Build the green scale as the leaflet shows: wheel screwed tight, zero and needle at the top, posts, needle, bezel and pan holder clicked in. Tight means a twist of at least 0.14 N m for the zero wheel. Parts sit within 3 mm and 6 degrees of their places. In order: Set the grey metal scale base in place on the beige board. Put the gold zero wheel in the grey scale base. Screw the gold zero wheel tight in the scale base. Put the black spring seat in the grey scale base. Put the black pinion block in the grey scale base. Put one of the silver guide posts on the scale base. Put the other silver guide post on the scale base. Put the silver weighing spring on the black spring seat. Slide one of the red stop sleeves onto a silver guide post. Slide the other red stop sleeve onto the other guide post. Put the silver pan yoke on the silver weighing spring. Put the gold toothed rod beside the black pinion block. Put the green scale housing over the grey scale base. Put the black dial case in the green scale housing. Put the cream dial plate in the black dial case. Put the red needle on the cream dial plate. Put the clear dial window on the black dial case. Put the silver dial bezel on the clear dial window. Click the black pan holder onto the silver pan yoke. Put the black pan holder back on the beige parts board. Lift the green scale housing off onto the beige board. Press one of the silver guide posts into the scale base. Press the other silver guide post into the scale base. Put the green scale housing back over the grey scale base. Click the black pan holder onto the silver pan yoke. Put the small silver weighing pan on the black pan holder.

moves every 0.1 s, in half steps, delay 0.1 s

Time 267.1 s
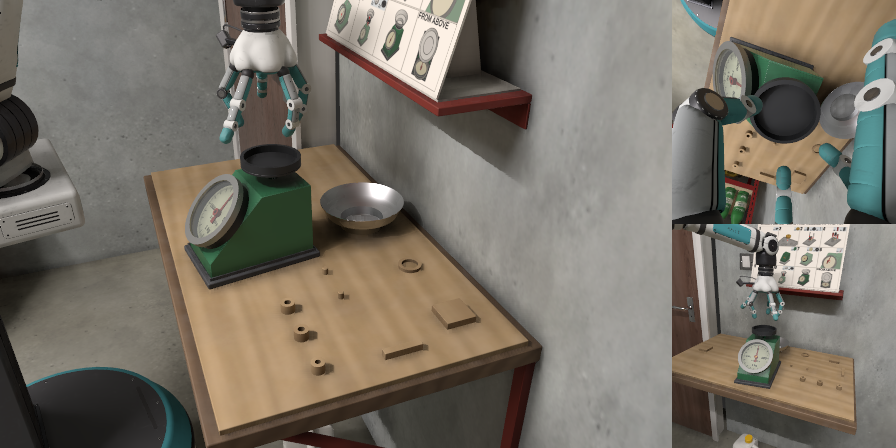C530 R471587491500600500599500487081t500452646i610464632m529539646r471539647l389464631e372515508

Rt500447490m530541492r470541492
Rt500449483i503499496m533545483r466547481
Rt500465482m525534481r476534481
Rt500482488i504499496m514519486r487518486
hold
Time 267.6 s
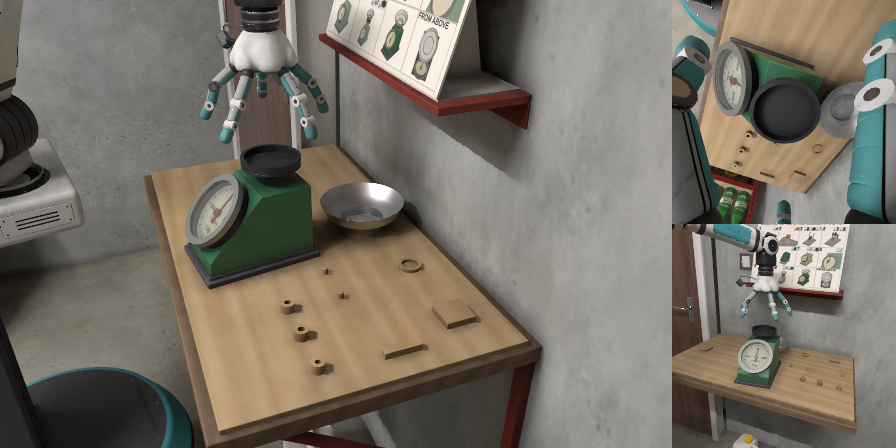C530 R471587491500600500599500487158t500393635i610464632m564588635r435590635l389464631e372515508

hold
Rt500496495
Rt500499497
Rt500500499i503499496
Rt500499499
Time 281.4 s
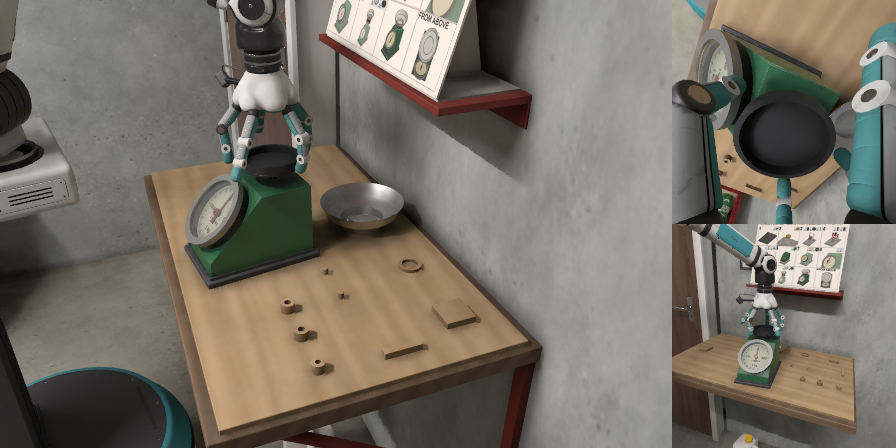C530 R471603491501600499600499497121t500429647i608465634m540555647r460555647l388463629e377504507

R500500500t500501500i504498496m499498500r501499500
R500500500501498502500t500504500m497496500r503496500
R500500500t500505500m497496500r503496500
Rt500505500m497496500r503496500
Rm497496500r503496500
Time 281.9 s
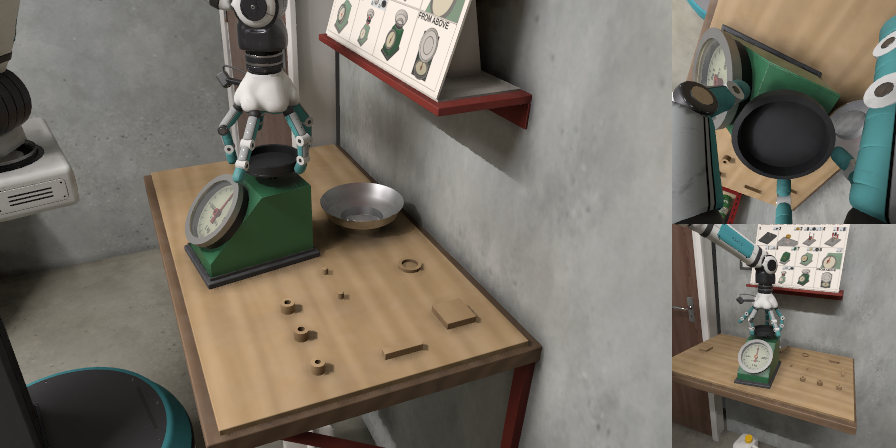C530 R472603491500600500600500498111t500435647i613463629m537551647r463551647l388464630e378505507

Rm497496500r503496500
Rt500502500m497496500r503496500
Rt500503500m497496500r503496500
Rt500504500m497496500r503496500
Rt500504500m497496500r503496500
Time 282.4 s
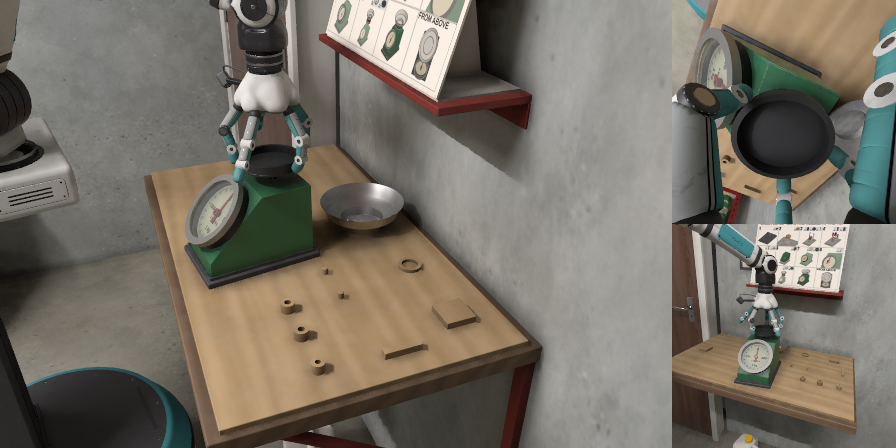C530 R472603491500600500600500498100t500440647i613463629m533546647r466546647l388464630e378505507

Rt500502500m499498500r501499500
Rt500508499i497502503m496494499r505494499l501500501
Rt500515498i494502505m492490498r508490498l504501504
Rt500517498i494502505m491488498r509488498l507502506
Rt500518498i494502505m490486498r510487498l507502506
Ri494502505l506502505
R499496498i494502505l506502504
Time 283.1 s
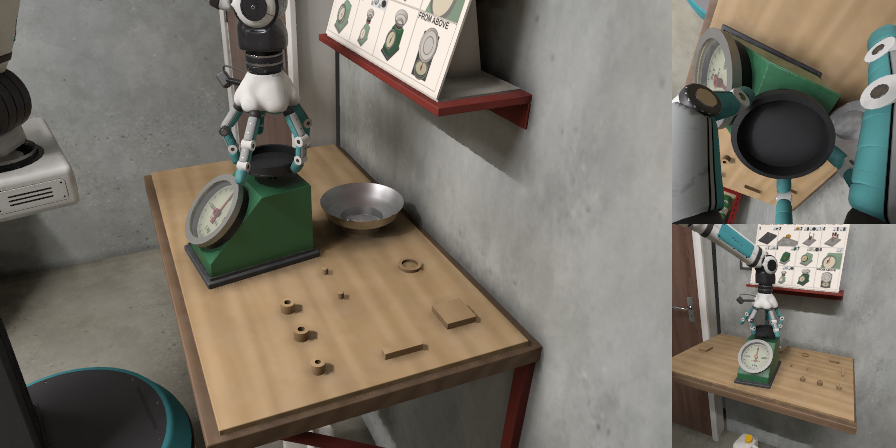C530 R472603491500600500600500498096t500442647i606465635m532545646r467545646l395466636e378505507

R497494499i494502504
R497492499i494502504l503501502
R497490499i494502504l505502503
R497490499i494502504l506502504
R497490499
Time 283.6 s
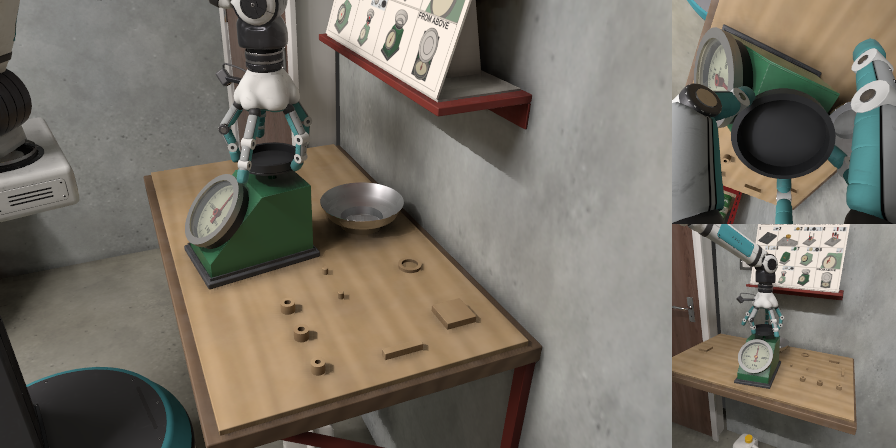C530 R472602491500600500600500498096t500442647i597468641m533545647r468545647l402468641e377505507

hold
hold
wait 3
R497500499
R497502499
R498504501
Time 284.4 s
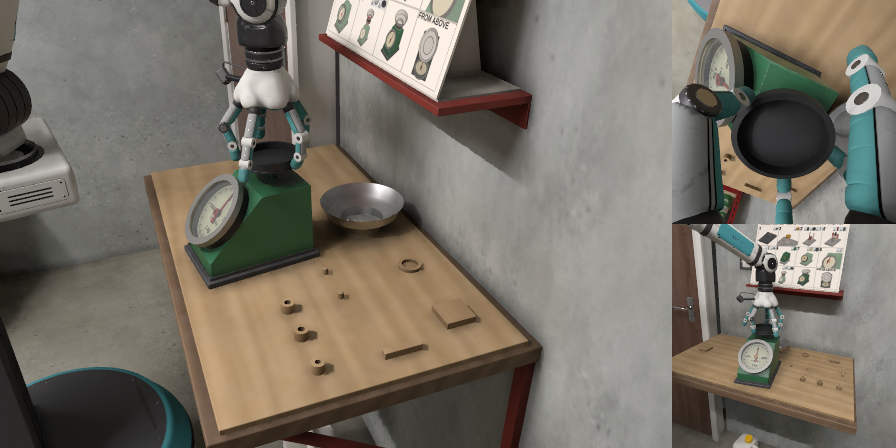C530 R472602491500600500600500498096t500442647i593470644m533545647r468545647l406469643e377505507

R498504501
hold
R499498498499500503500
R500496500497500504500i501500499m489487497
R500496500497500504500
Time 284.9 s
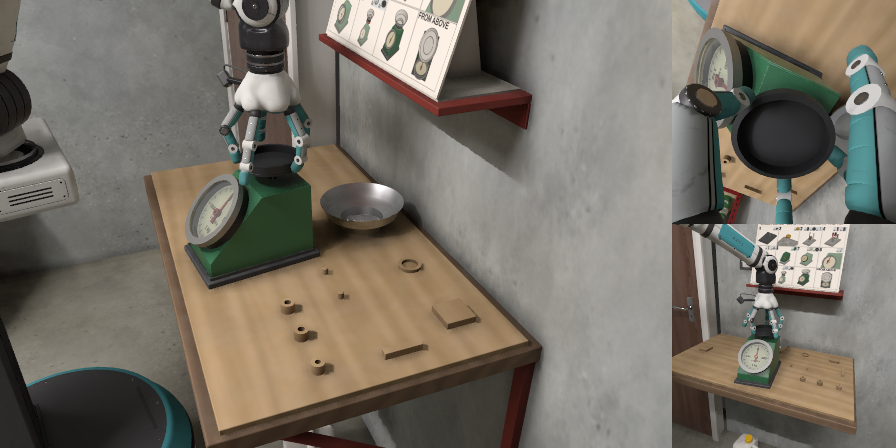C530 R472603491498600499600502498096t500442647i593470644m533545647r468545647l406469643e378505507

R497496499497500504500
R497498499497500504500i498501501
hold
hold
hold
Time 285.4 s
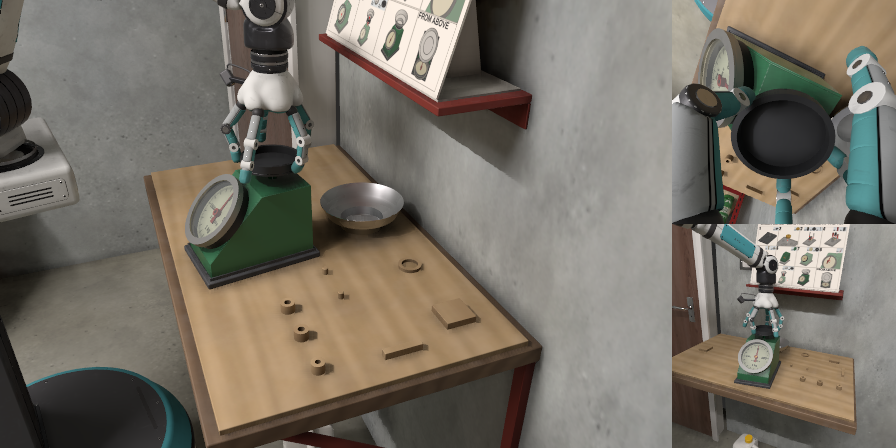C530 R472603491496600497600504498096t500442647i592470644m532545647r467545647l406469643e380506507

R498496501499500503500i498500501
hold
R500496500497500504500
R497496499497500504500
hold
hold
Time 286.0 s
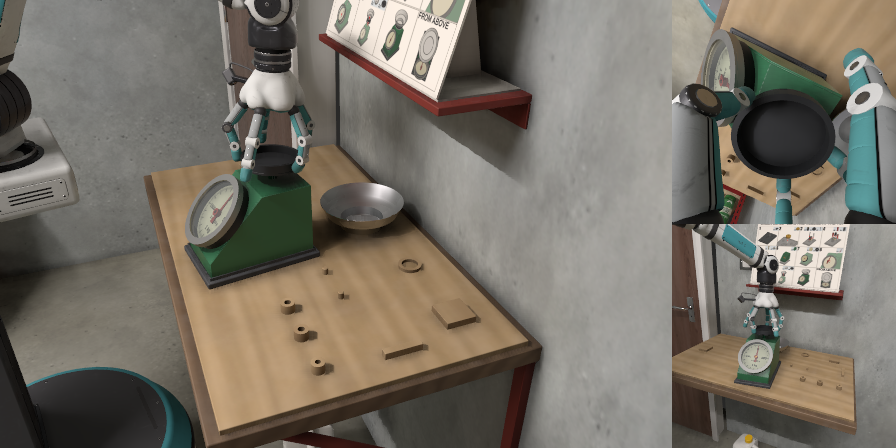C530 R472603491493600496600507498096t500442647i591470645m532545647r467545647l406469643e381506507

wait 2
R497496499502500499500
R497494499503500496500
R496492497504500494500
R495490498503500492500
R496490500504500494500
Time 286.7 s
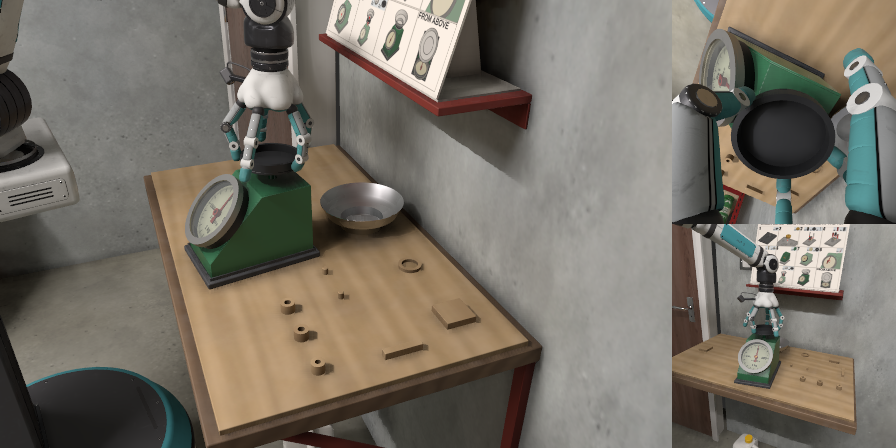C530 R472602491496600497600504498096t500442647i591470645m532545647r467545647l406469643e380506507

R496488500504500494500
R496484497
R497482499
hold
hold
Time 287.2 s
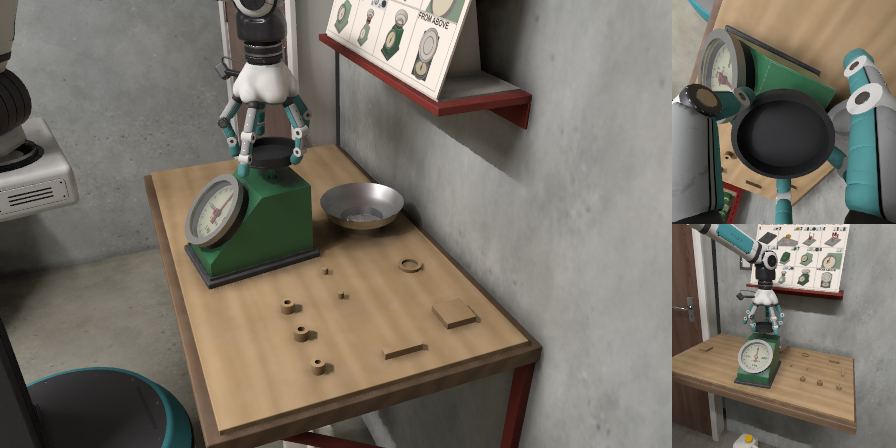C530 R472599491500600499600500498096t500442647i591470645m532545647r467545647l406469643e377504507

R497496499
hold
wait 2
R497494499
R497490499m491486497r511487497
R498488501
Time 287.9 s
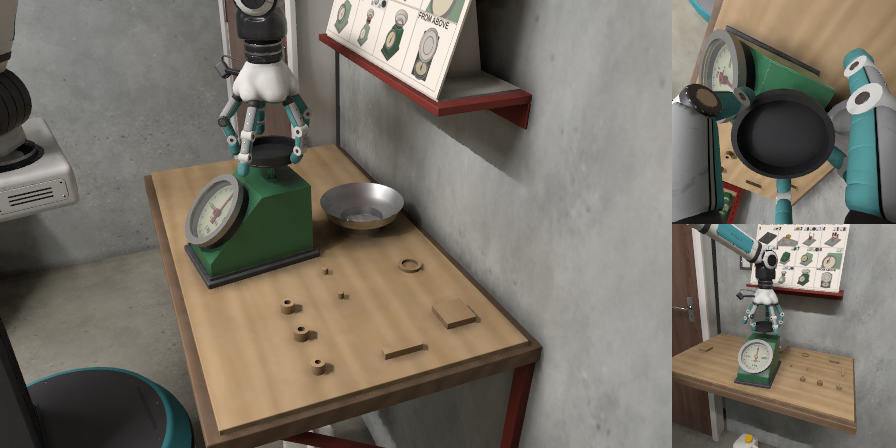C530 R472599491500600499600500498096t500442647i591470645m532545647r467545647l406469643e376504507

R498488501
R497490499
R499490498
R499490498
R497490499
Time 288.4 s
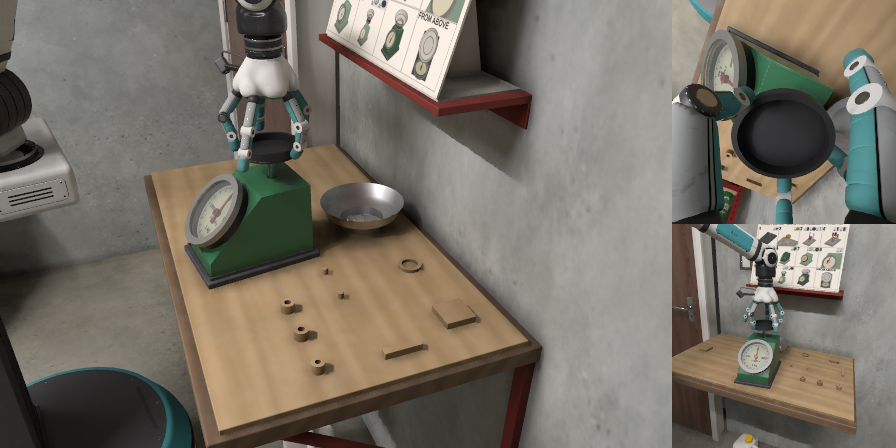C530 R472597491500600499600500498096t500442647i591470645m533545647r468545647l406469643e376504507

hold
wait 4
R498496501
R498500501
R497504499
R497506499m489487497
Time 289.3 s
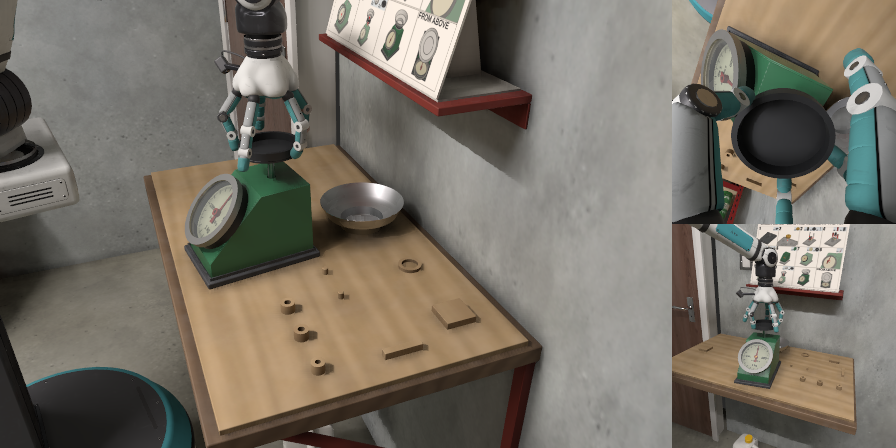C530 R472597491500600499600500498096t500442647i591470645m533545647r468545647l406469643e376504507

R497508499
R497510499
R497510499
R497510499
R497510499
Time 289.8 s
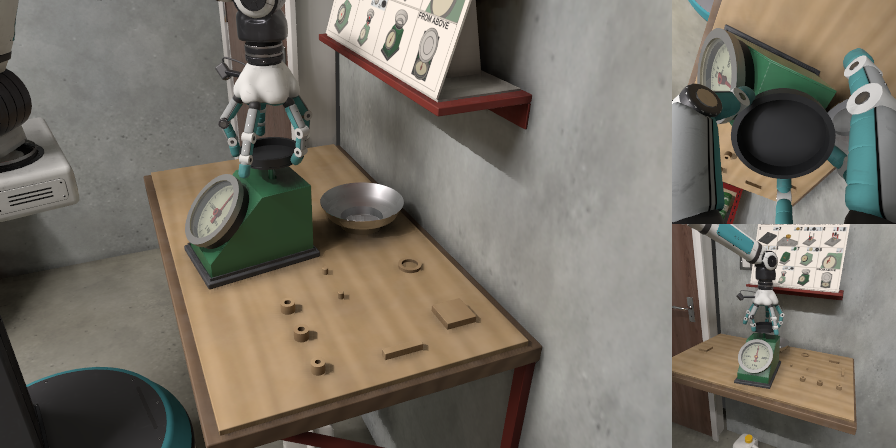C530 R472600491500600499600500498096t500442647i591470645m532545646r468545646l406469643e377504507

R497508499
R498504501
R498502501
R497500499
hold
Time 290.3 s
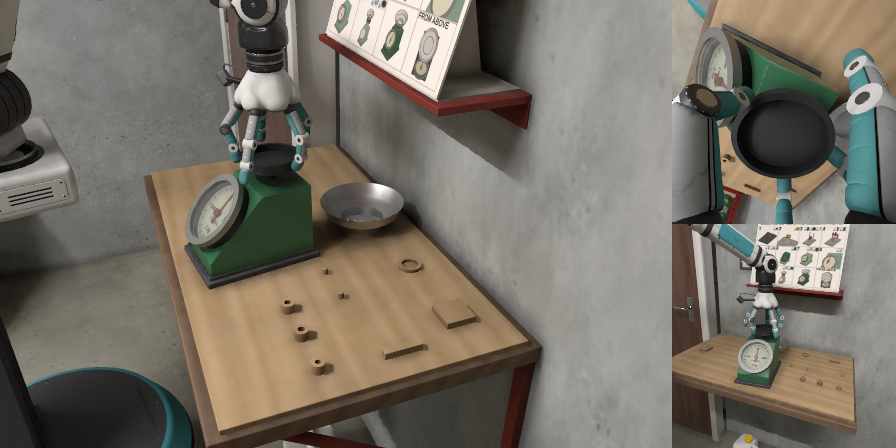C530 R472603491500600499600500498096t500442647i591470645m532545646r468545646l406469643e378505507

R497498499
hold
hold
R498496501499500503500t500521496m488485497r511485497
R501496502496500506500t500530493i500500499m483478494r516478494
R503496501495500507500t500531492m482477493r517477493
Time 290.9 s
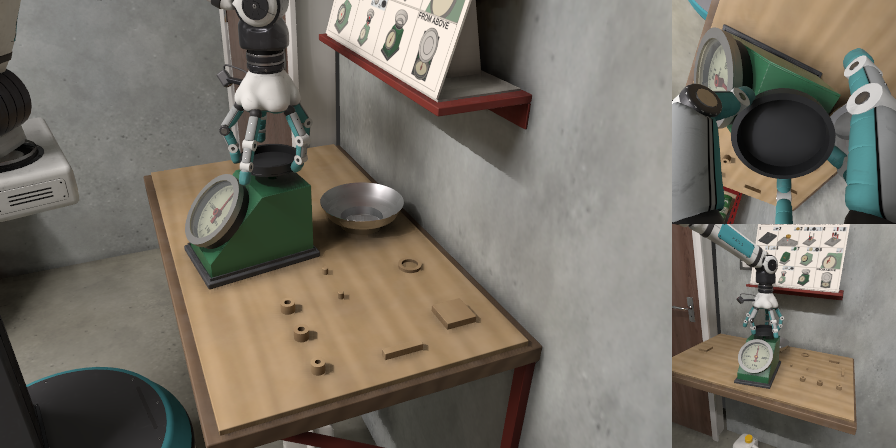C530 R472603491498600499600502498096t500442647i590470645m532545647r468544646l406469643e378505507

R501496502495502507500i499501500
R501496502497502508500m483476493
R501496502498500505500
R500496500497498504500
R498496501497500504500
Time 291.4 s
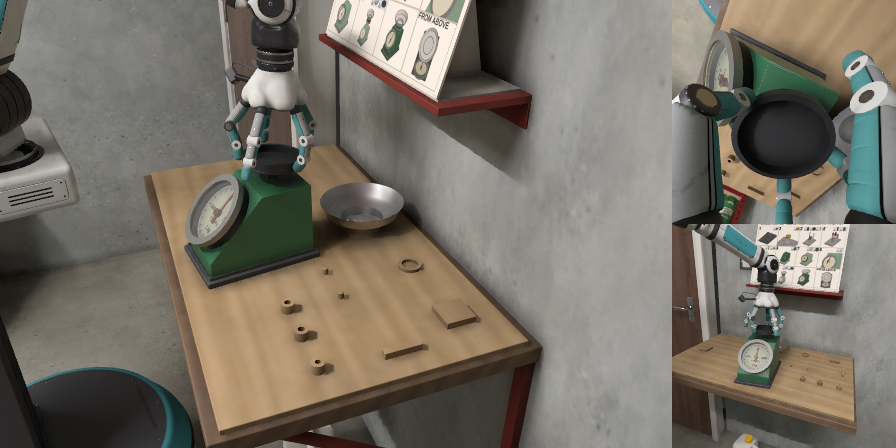C530 R473603491492600495600508498095t500443646i589471645m532545646r468544646l406469643e382507507

hold
R498498501499500503500
hold
hold
hold
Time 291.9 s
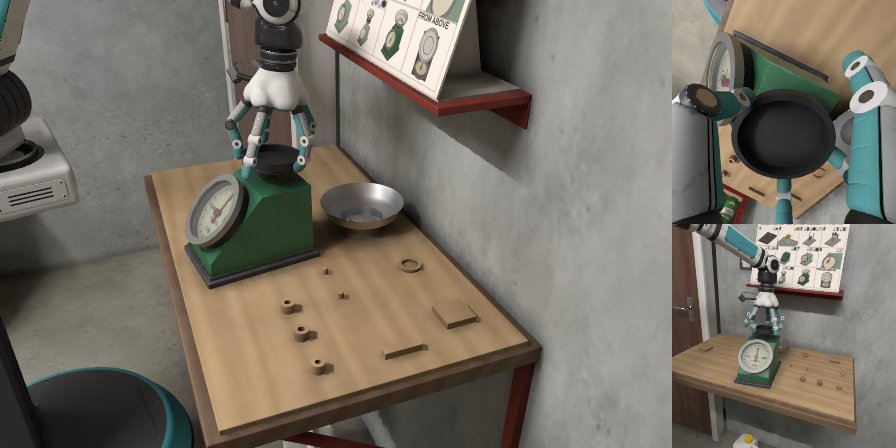C530 R473603491490599494599510498095t500443646i589471645m532545646r468545646l406469643e384507507

R499494498
R500494500499500503500
R500494500498500505500
R498494501496500506500
R500494500496500504500
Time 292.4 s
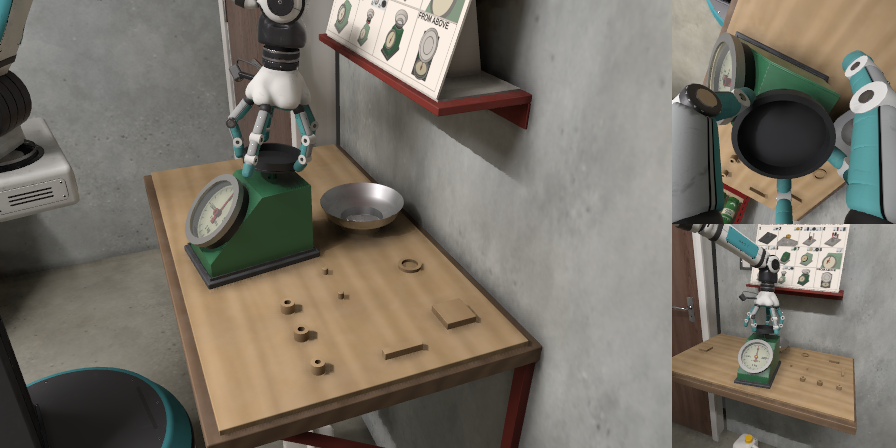C530 R473602491487599493599513498095t500443646i589471645m532545646r468545646l406469643e385508507

R500494500497500504500
R498496501499500503500
hold
hold
R498496501497500504500
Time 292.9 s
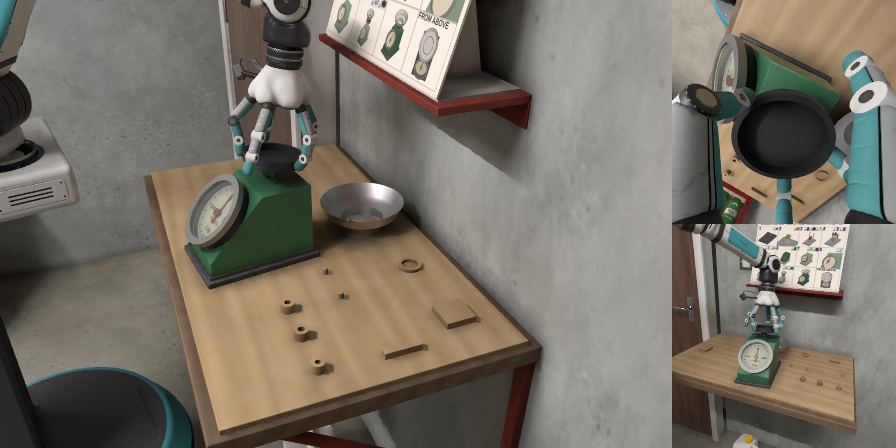C530 R473602492485599492599515497095t500443646i589471645m532545646r468545646l406469643e386509508

R501496502
R501498502496500506500
R500498500496500506500
R500498500496500506500
R500498500496500506500
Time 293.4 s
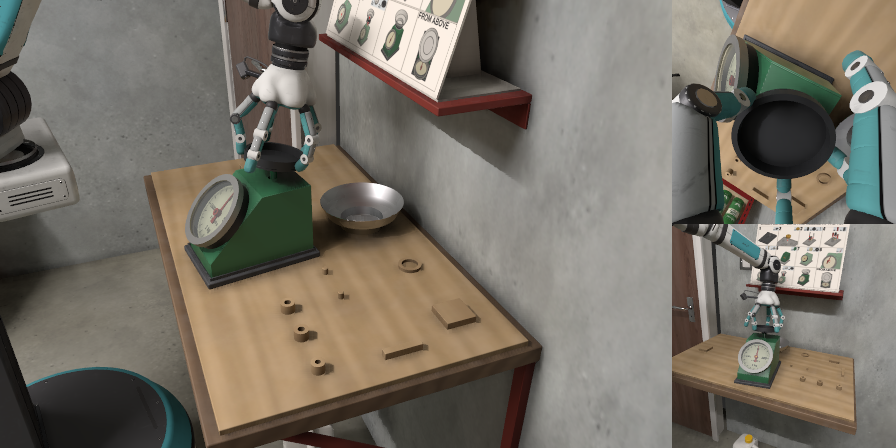C530 R474602492481598489598519497095t500443646i589471645m532545646r468544646l406469643e389510508

hold
R498498501
Rr518478493
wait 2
R494496496504500494500
R489496496508500485500
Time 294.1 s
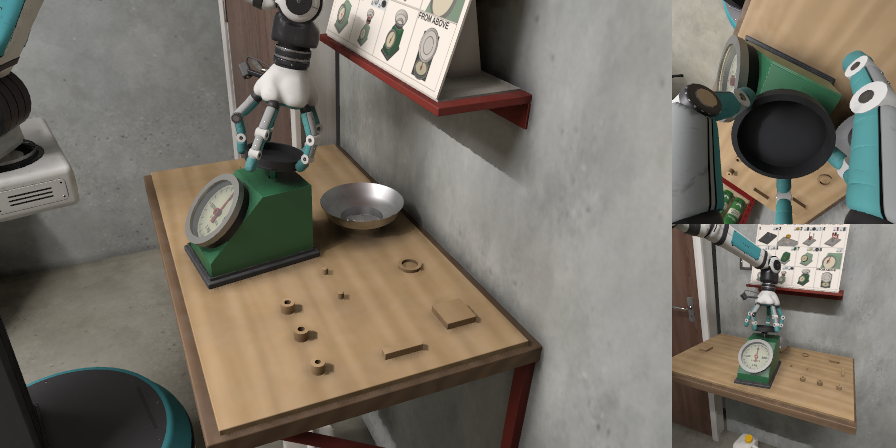C530 R474602492480597489598520497095t500443646i589471645m532545646r468544646l406469643e390511508

R487496495511500481500
R488496495511500481500
R490498494509500482500
R490498494508500485500
R494498496505500491500
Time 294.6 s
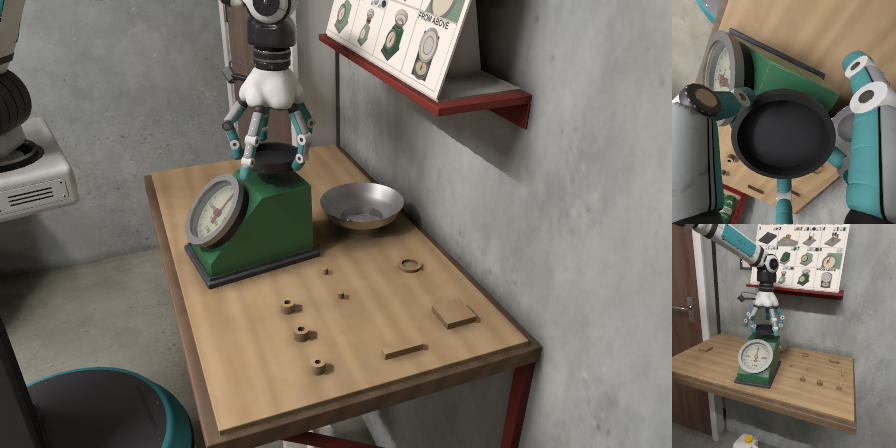C530 R472602491496600497600504498095t500443646i589471645m532545646r468544646l406469643e380506507

hold
hold
R499498498502500499500
R497500499
hold
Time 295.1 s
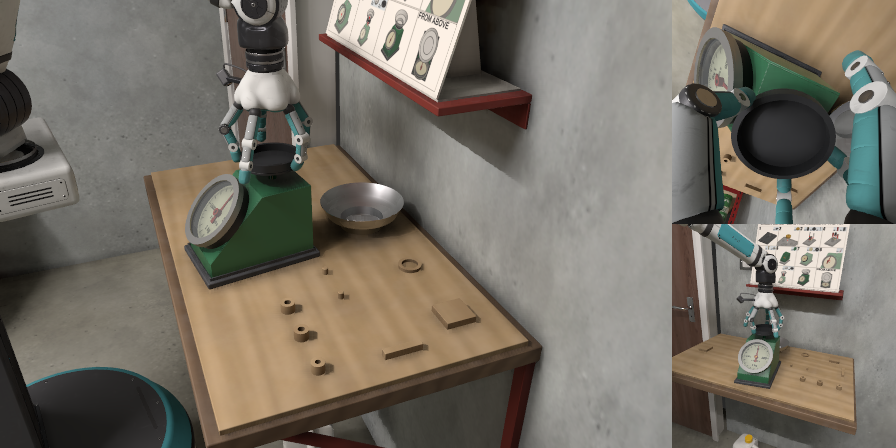C530 R472602491500600500600500498095t500443646i589471645m532545646r468544646l406469643e378505507

R498500501
hold
hold
hold
R497500499t500516498m491488498r509488498
Rt500499500m500500501r500500501
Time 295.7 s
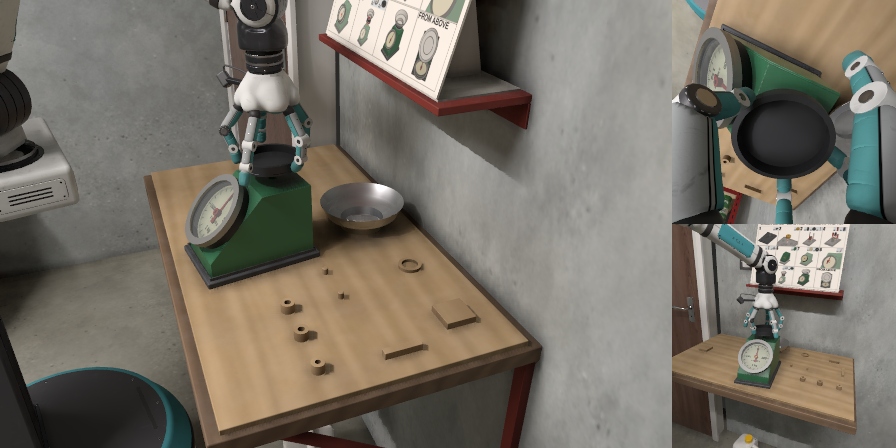C530 R472603491500600500600500498095t500443646i589471645m532545646r468544646l406469643e378505507

Rm500501500r500501500
hold
Rt500499500m500500499r500500499
hold
Rt500495500i502499499m503503500r497504500l499500499
Rt500492500i511496494m506508500r494508500l490497494
Rt500490500i516495491m508510500r492510500l486495490
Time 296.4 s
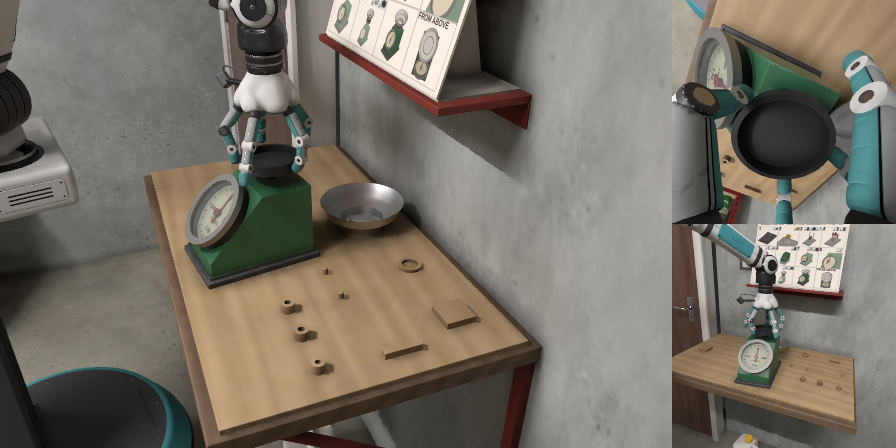C530 R472603491500600500600500498101t500439646i589471645m533547646r467546646l406469643e378505507

Rt500491500i515495490m507509500r493509500l486495490
Rt500496500i512496491m504505500
Ri509497493l494498494
Ri506498495l496499496
Ri503499497l497499497
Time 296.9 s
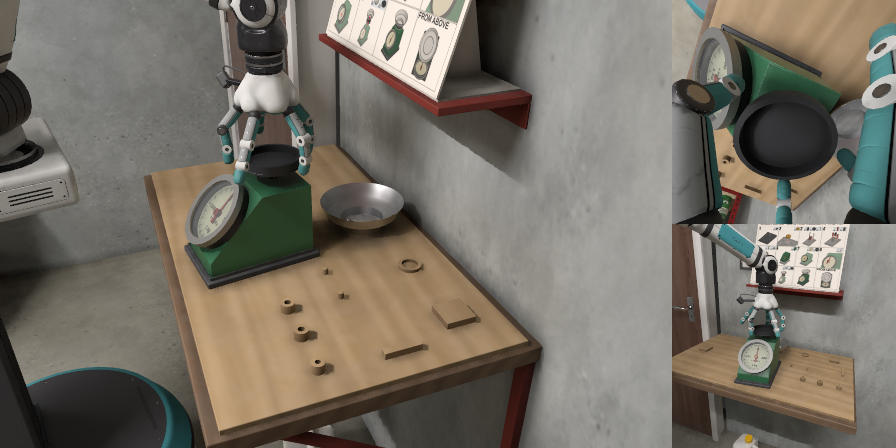C530 R472603491500600500600500498127t500428646i609465632m542558646r458558646l391464632e378505507

hold
hold
Ri501500499l499500499
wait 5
Rt500496501i496501503m504505500r496505500l504501503
Rt500483496i486504510l513504510
Rt500475492i486504510m504505500r497505500l514504510
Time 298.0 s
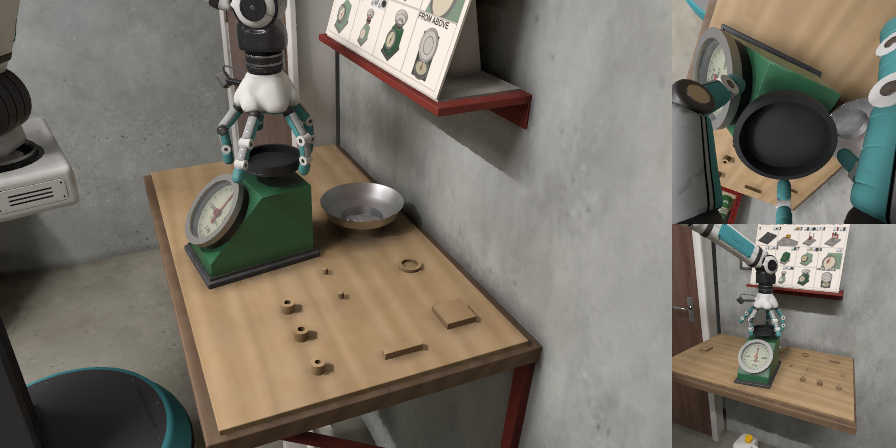C530 R472603491500600500600500498129t500428647i612464630m543559647r457559647l388464629e378505507

Rt500477491i486504509m502503500r498503500l514505510
Rt500485494i485505508l515505508
Rt500491496i487504506l512504506
Rt500493496i489504505l509503504
Rt500493496i492503503l508503503
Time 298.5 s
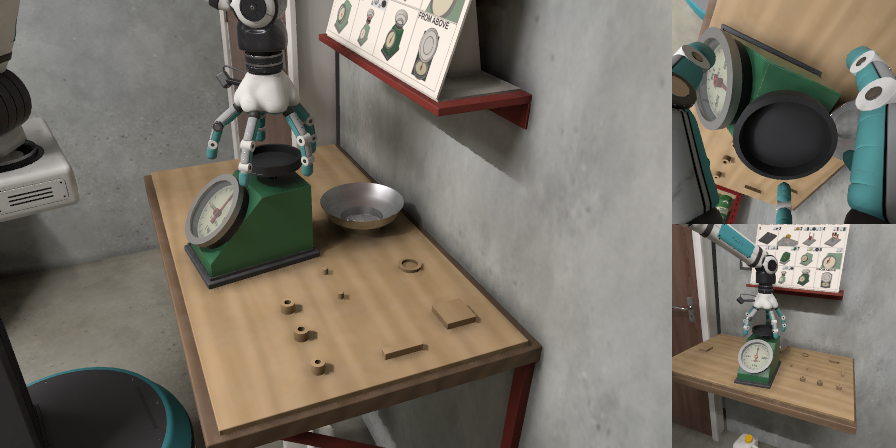C530 R472603491500600500600500498157t500399637i590471643m547564647r453565647l409471643e378505507

Rt500491495i493502502l507502502
Rt500490494i495502501l506502501
Rt500490494i495502500l505501501
Ri495502500l505502500
Rt500497498i495501500l505502500
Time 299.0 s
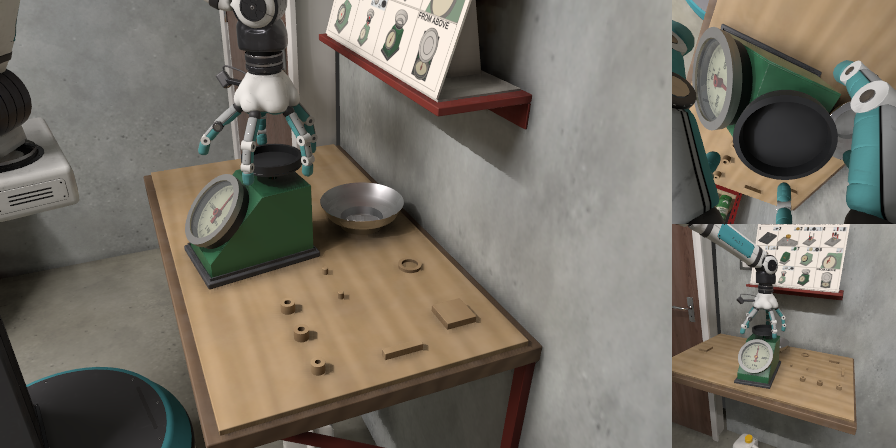C530 R472603491500600500600500498158t500385629i580474647m547564647r453565647l419474646e378505507

Ri496501500l505502500
hold
hold
Rl501500500
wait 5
R498498501500496496500
R500496500502490490500
R500492500505484487500
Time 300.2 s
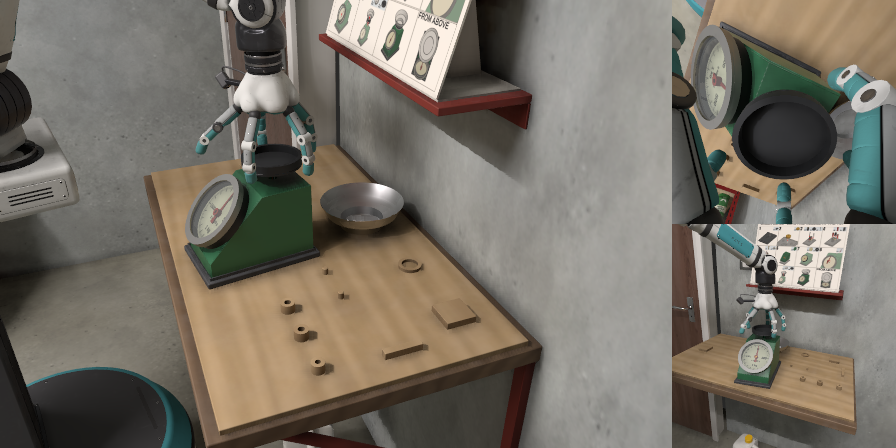C530 R472603491502600500600498500158t500382627i574476646m547564647r453565647l426476646e377504507

R501492502505480484500
R501492502504478480500
R501494502504476480500
R501494502505476479500
R501496502505476479500
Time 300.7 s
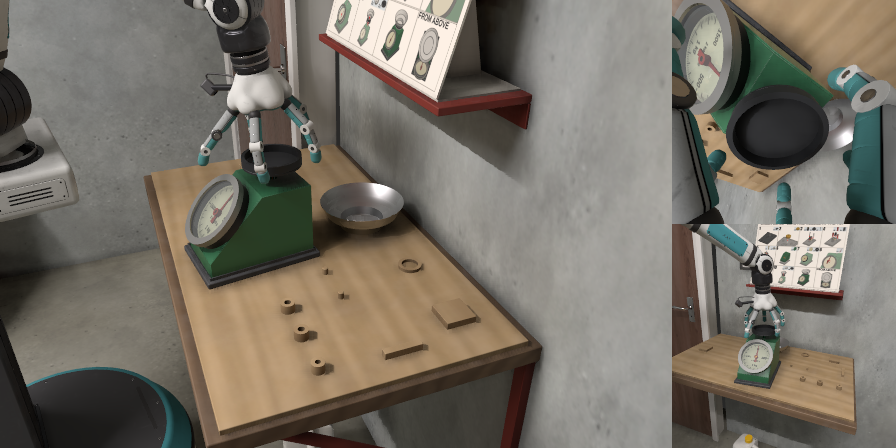C530 R473602491518598506596481520158t500382627i574476646m547564647r453565647l426476646e370502507

R501498502505478479500
R501500502505478479500
R501502502505480482500
R502502499504482485500
R502502499503486487500
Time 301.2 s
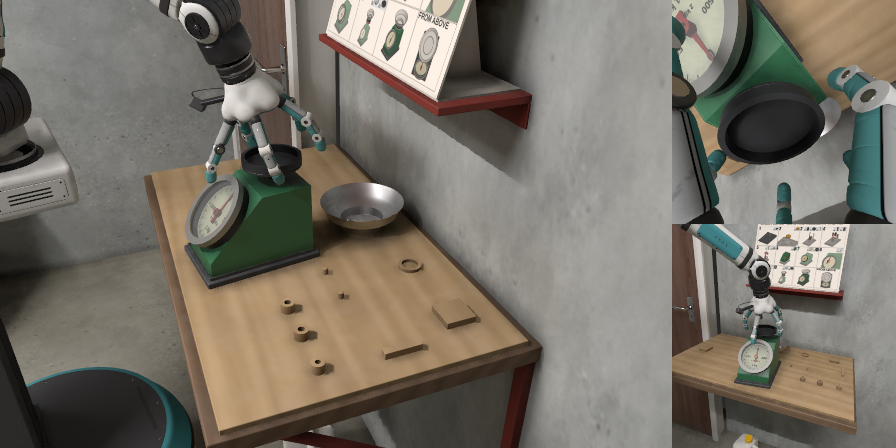C530 R474602492533593516585464537158t500382627i574476646m547564647r453565647l426476646e365500507

R500502500502488490500
R500500500503492492500
R498498501503496496500
hold
hold
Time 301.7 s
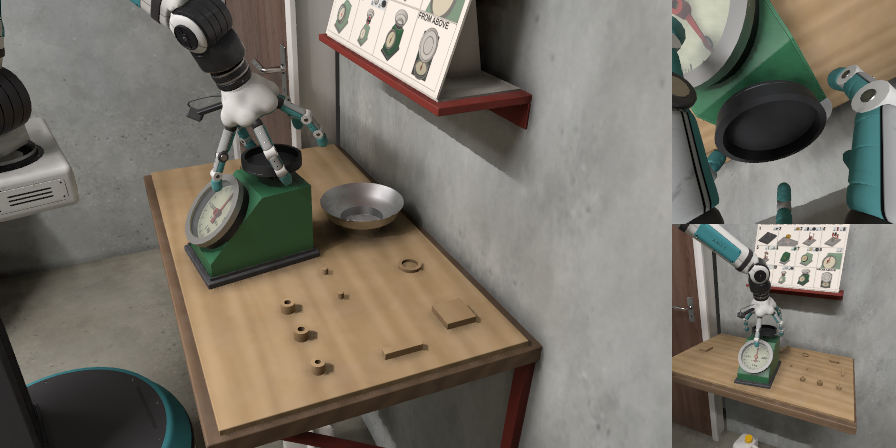C530 R475602493538590521579457543158t500382627i574476646m547564647r453565647l426476646e364500506

R500500500
hold
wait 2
Ri484505502l516505502
hold
Ri485505501l516505501
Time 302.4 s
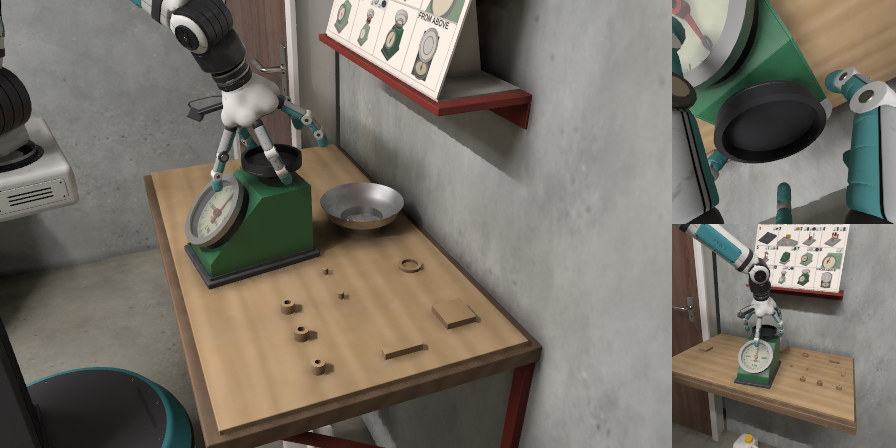C530 R475602493538590521579457543158t500382627i567478648m547564647r453565647l433478648e364500506

Ri485505500l515505500
Ri485505499l515505499
Ri485505499l515505499
Ri485504499l515504499
Ri485503499l515502499
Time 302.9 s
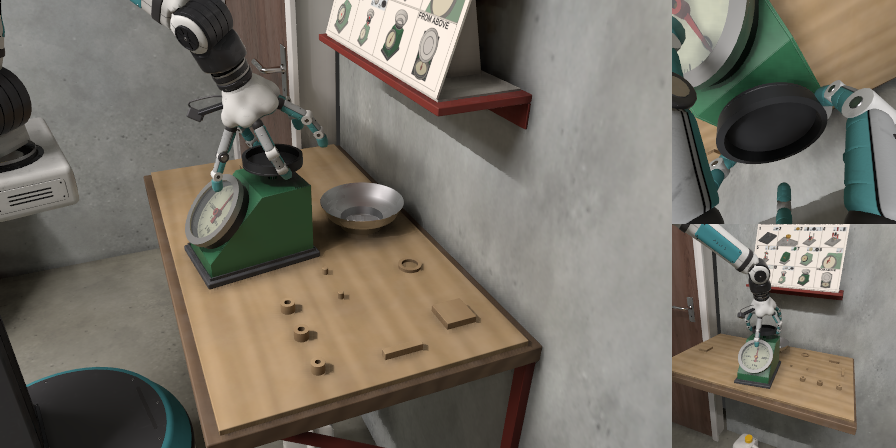C530 R475602493538590521579457543158t500382627i557483648m547564647r453565647l443483648e364500506

Ri485502499
hold
hold
Ri484502499l516502499
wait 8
R497496499
R497494499
R498490501498498501500
R498488501
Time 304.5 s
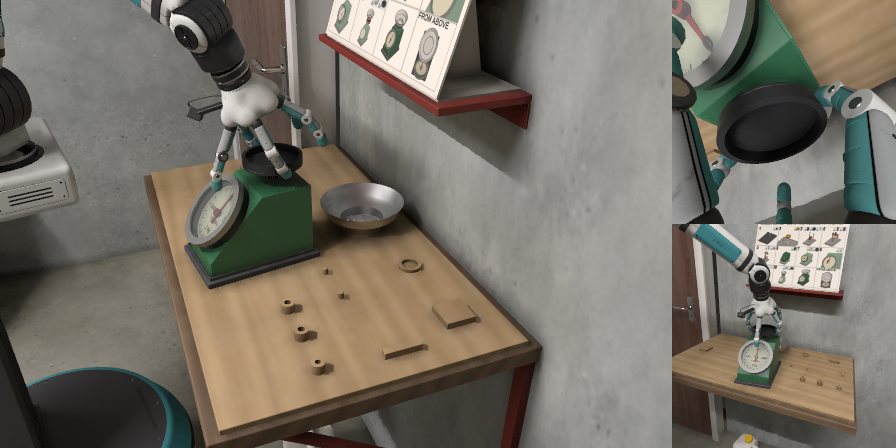C530 R475602493537590521579457543158t500382627i556483649m547564647r453565647l443483648e364500506

R499486498499500503500
R499486498497502504500
R497484499497500504500
R497484499499500503500
R499488498499500503500
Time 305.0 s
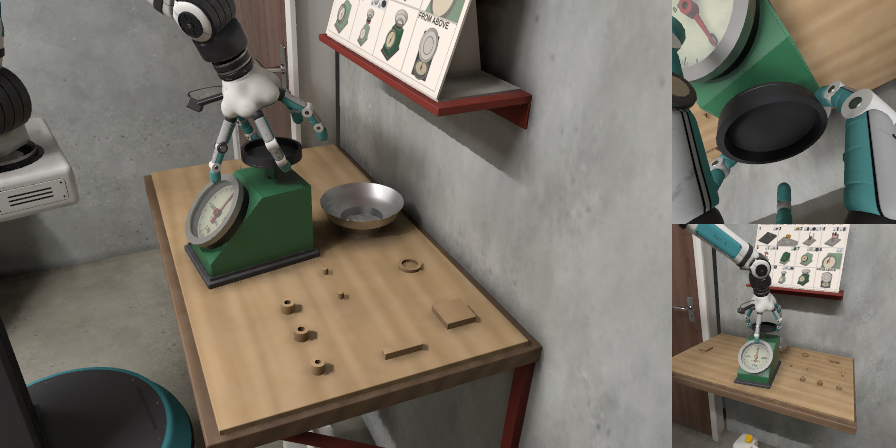C530 R475599493535592519580460544158t500382627i556483649m547564647r453565647l443483648e363500507

R497490499
R498492501
hold
hold
R497496499
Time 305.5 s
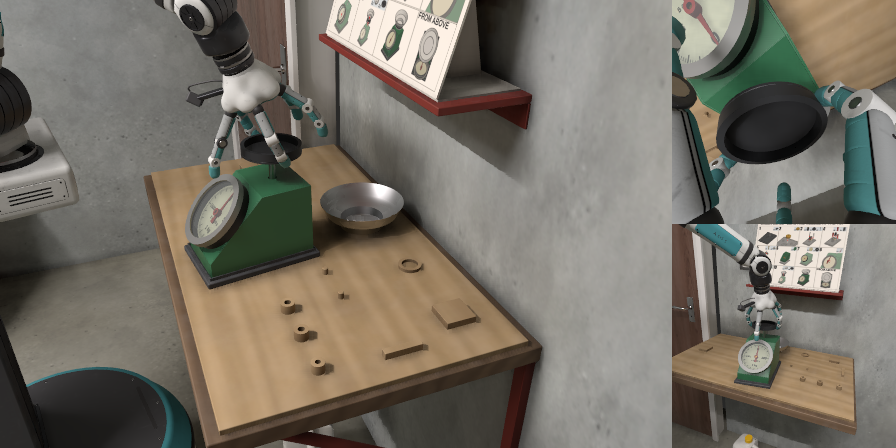C530 R475597493534592519581461545158t500382627i556483649m547564647r453565647l443483648e363500507

hold
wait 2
Rt500502502
R500498500498500501500t500516513
Rt500521515
Rt500520513
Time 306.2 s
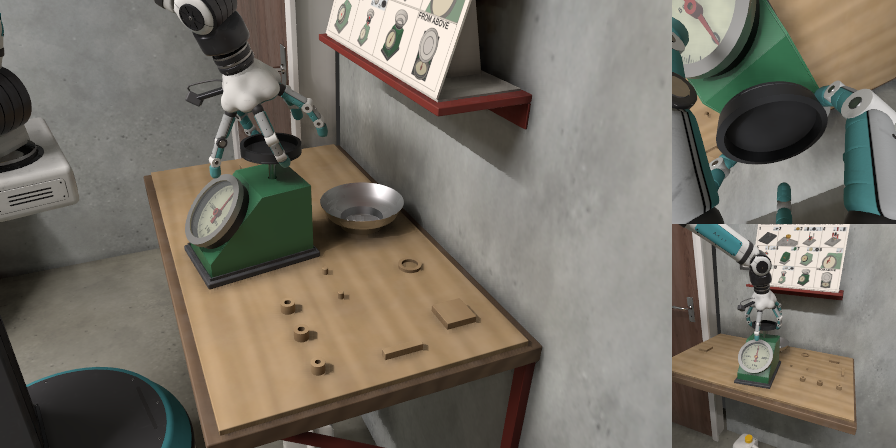C530 R475597492534592518581462545158t500386631i556483649m547564647r453565647l443483648e363500507

R497496499t500512507
hold
hold
hold
hold
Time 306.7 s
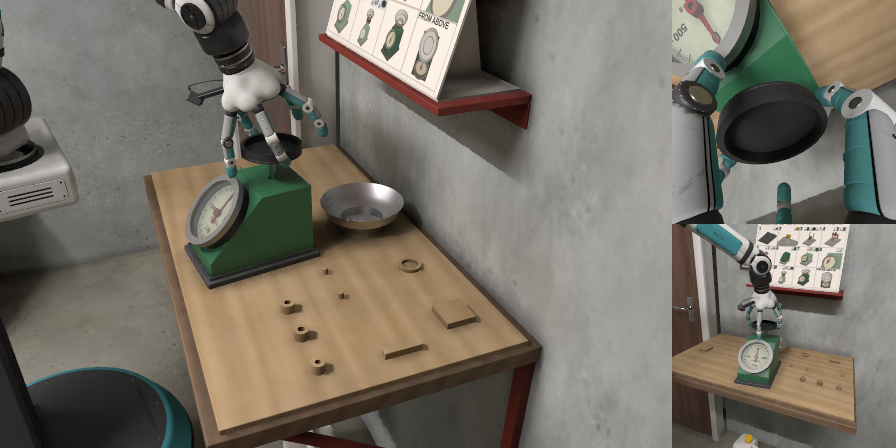C530 R475597492534592518581462545153t500406645i556483649m547564647r453565647l443483648e363500507

R497496499503500496500
R496496497504500494500
R496494497504500494500
R496494497504500494500
R495494498504500494500
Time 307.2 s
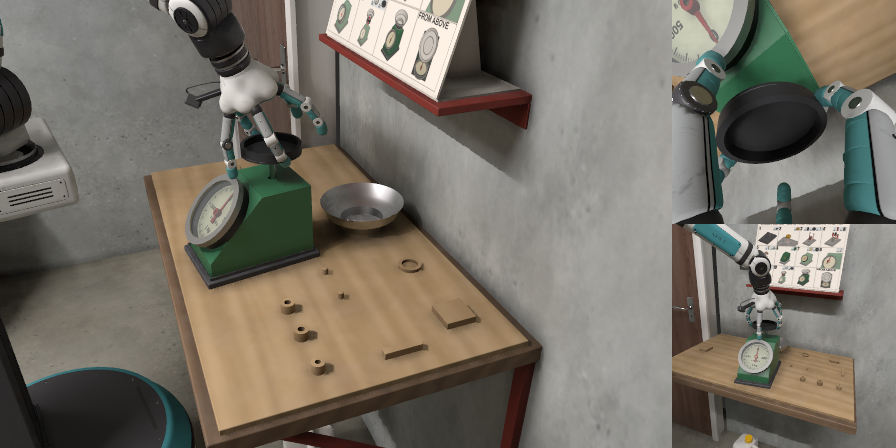C530 R475597492537591520579458544153t500406645i556483649m547564647r453565647l443483649e362500507

R495492498504500494500
R495492498504500494500t500497499
R495492498504500494500t500499500
R497494499502500495500t500501501
Rt500502502
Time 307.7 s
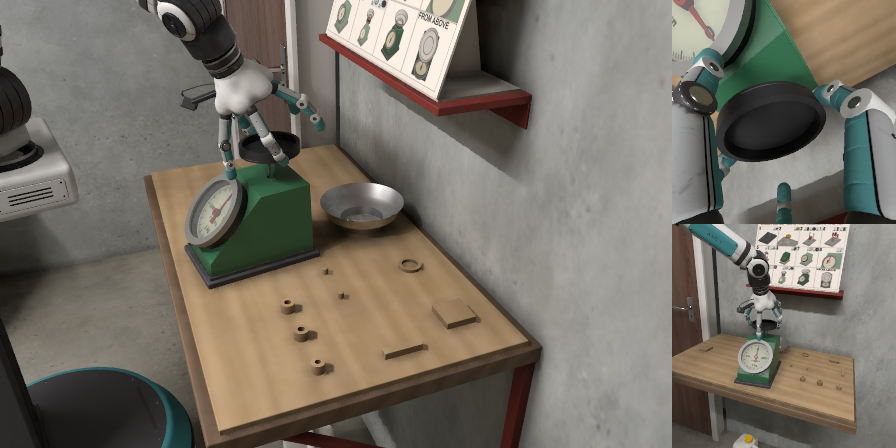C530 R474595492542588523577452543154t500404644i556482649m547564647r453565647l443482649e360499507

R498498501501500497500t500503502i484504498
R498498501503500496500t500501501l516504498
hold
hold
R497498499504500494500
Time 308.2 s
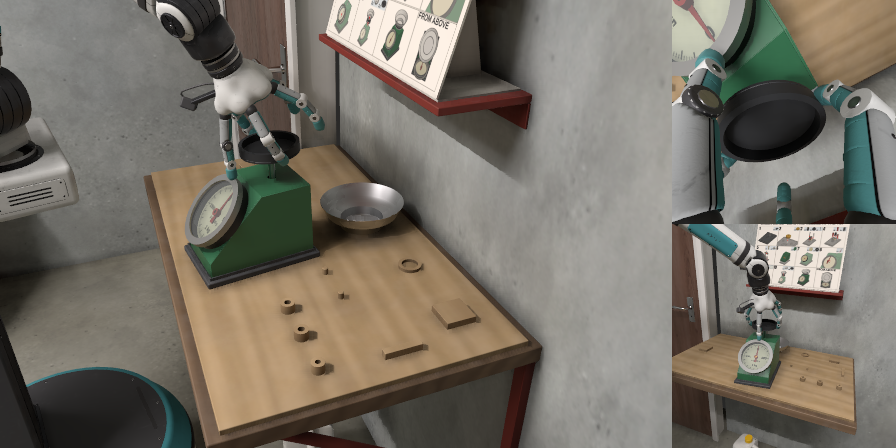C530 R474595492542588523577452542154t500405645i556482649m547564647r453565647l443482649e359499507

R497496499505500491500
R497496499505500491500
R497496499505500493500
R497498499
Rt500499498
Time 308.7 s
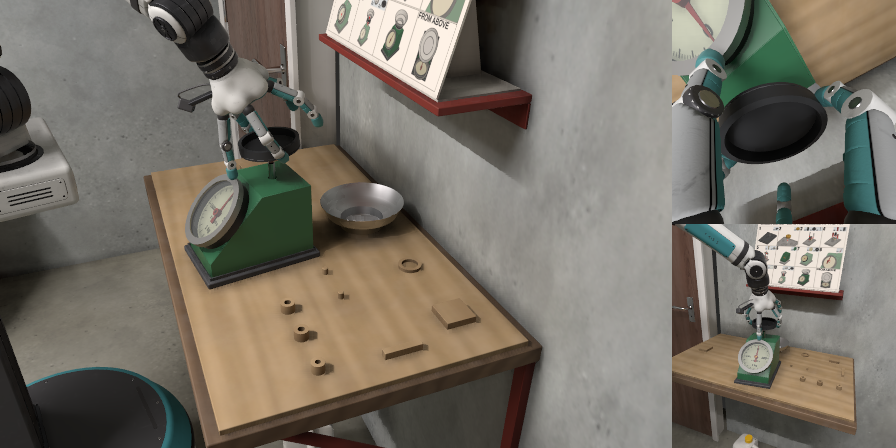C530 R474594492546585525575448541154t500405645i556484649m547564647r453565647l443483648e358499507

R498502501501500497500t500495496
Rt500492494
Rt500492494
Rt500495497
Rt500488492
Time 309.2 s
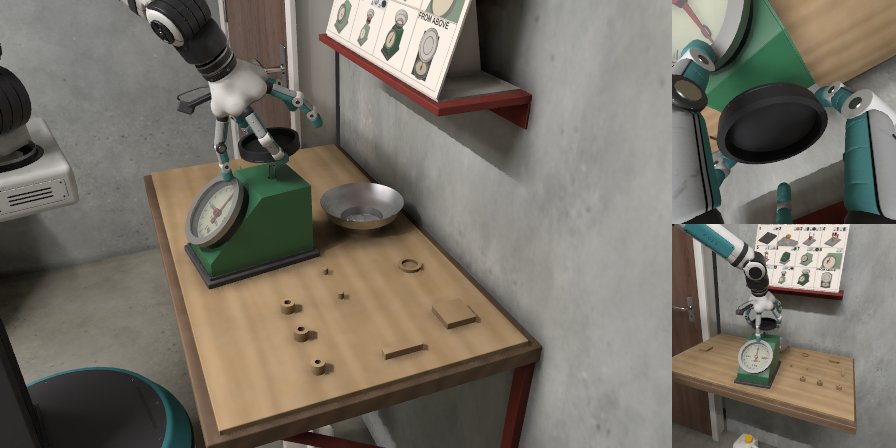C530 R474595492547585525574447541158t500397639i556484649m547564647r453565647l443484648e358499507

Rt500487491
Rt500487490
Rt500491493
Rt500496496
hold
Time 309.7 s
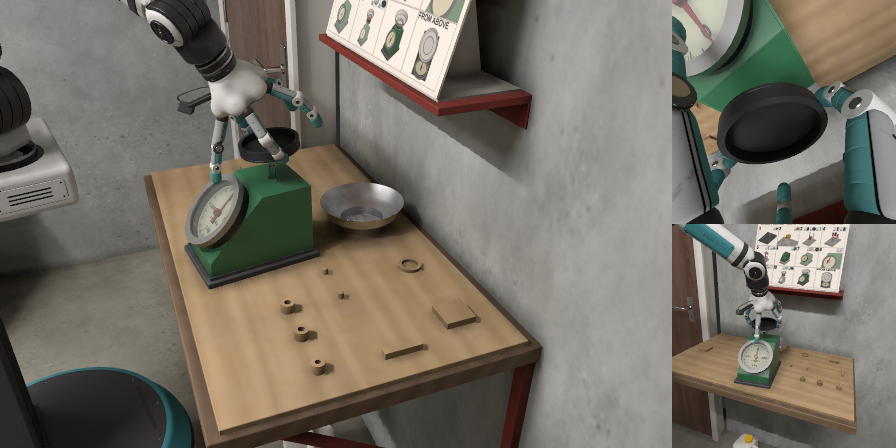C530 R474595492547585525574447541158t500380627i556484649m547564647r453565647l443484648e358499507

hold
Rt500501500
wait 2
R500484500
R498472496
R495482476
